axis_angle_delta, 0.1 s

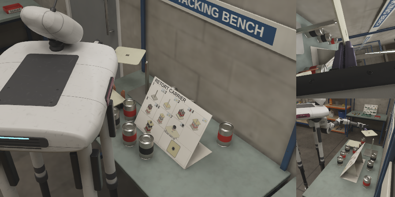R 831 -80 1083, -20 -98 0, 0 0 100, 2. Base. Camera -877 -400 2040, 80 5 -60, 7 -100 0

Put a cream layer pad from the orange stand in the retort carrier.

position: 0.0 0.0 0.0; gripper: 0.0
base: 0.5 1.6 -1.4
